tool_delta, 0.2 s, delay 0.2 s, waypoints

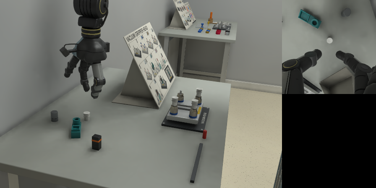R -151 370 1008, -2 100 5, -57 -5 82, 36, tips 0 -31 175, 30 124 157, 0 28 178, -30 124 157. Base. Camera 488, 2 35 93, 100 -5 0

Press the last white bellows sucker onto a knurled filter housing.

R512506542500501504499t500500500i500500500m500501500r500500500 B501500500
